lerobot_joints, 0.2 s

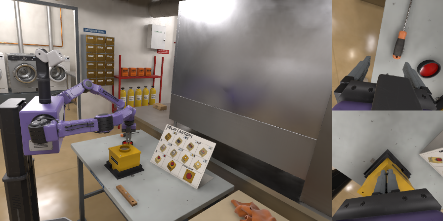R joints 96 3 80 66 -49 -101 -163, 539 51 165, 0 0 -100, 97 -23 0, 8. L joints 125 45 8 69 -21 -65 31, 538 521 92, 0 0 -100, 41 -91 0, 94. Torso joints 742. Base. Camera 300 -1344 809, 32 90 -28, 95 -31 8
{"right_j1.pos": 96.3, "right_j2.pos": 2.8, "right_j3.pos": 80.2, "right_j4.pos": 66.3, "right_j5.pos": -48.9, "right_j6.pos": -101.1, "right_j7.pos": -163.2, "right_grip.pos": 8, "left_j1.pos": 124.5, "left_j2.pos": 44.9, "left_j3.pos": 8.1, "left_j4.pos": 69.2, "left_j5.pos": -20.9, "left_j6.pos": -65.0, "left_j7.pos": 31.2, "left_grip.pos": 100, "t1.pos": 742.3, "forward.pos": 0.0, "left.pos": 0.0, "turn_left.pos": 0.0}

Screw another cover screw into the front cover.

{"right_j1.pos": 95.8, "right_j2.pos": 2.9, "right_j3.pos": 79.8, "right_j4.pos": 66.5, "right_j5.pos": -49.6, "right_j6.pos": -100.2, "right_j7.pos": -163.5, "right_grip.pos": 0, "left_j1.pos": 124.6, "left_j2.pos": 44.9, "left_j3.pos": 8.1, "left_j4.pos": 69.2, "left_j5.pos": -20.9, "left_j6.pos": -65.0, "left_j7.pos": 31.2, "left_grip.pos": 100, "t1.pos": 742.3, "forward.pos": 0.0, "left.pos": 0.0, "turn_left.pos": 0.0}
